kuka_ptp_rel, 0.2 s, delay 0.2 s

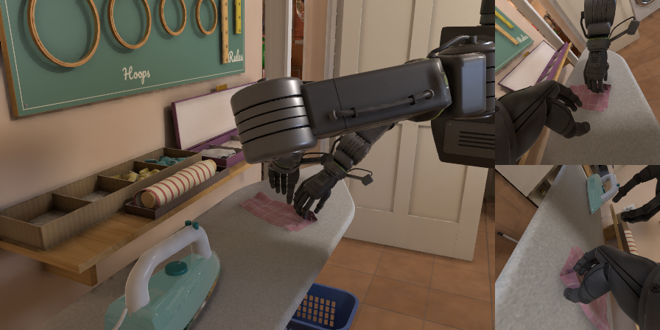R joints 56 47 -98 120 19 -45 23, 417 -74 903, 32 -13 -94, 38 93 0, 34, tips 13 16 105, 17 63 105, 3 63 105, -10 64 102, -23 65 92. L joints 82 54 -108 126 51 -31 29, 415 71 1003, 6 -12 -99, -49 86 -14, 30, tips 12 -18 104, 18 -61 105, 3 -60 105, -11 -61 103, -23 -63 91. Torso joints 833. Base. Camera 37 911 1366, 48 -82 -30, -87 -50 0

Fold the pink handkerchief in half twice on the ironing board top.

R: GRIP(33.1)
R: SET_thumb({thumb_x 0.0, thumb_y 1.4, thumb_z 0.0})
R: SET_index({index_x 0.0, index_y -1.4, index_z 0.0})
R: SET_middle({middle_x 0.0, middle_y -1.0, middle_z 0.0})
R: SET_ring({ring_x 0.0, ring_y -2.2, ring_z 0.0})
R: SET_little({little_x 0.1, little_y -1.7, little_z 0.0})
L: GRIP(29.8)
